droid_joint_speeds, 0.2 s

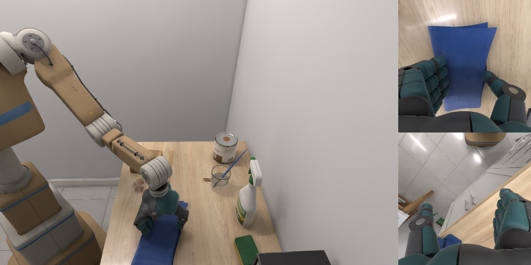R joints 55 15 61 18 -114 -81, 661 -242 1107, 0 0 -100, 0 100 0, 156, tips 0 -96 181, 43 93 184, 14 93 184, -14 93 184, -43 93 184. L joints 35 14 69 13 -100 -142, 608 285 945, 5 2 -100, 83 55 5, 87, tips 0 58 180, 43 -55 184, 14 -55 184, -14 -55 184, -43 -55 184. Torso joints 689. Camera 982 -21 1757, -48 61 -63, 75 65 6

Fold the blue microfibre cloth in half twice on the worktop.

[0.00, 0.00, 0.01, 0.00, 0.00, 0.00, 0.00, 0.000, 0.000, 0.000, 0.000, 0.000, 0.000, 0.000, 0.000, 0.000, 0.000, 0.000, 0.000, 0.000, 0.000, 0.000, 0.01, 0.02, 0.10, 0.02, -0.11, 0.02, 0.45, 0.000, 0.000, 0.000, 0.000, 0.009, 0.000, 0.000, 0.009, 0.000, 0.000, 0.009, 0.000, 0.000, 0.009, 0.000, 0.000]
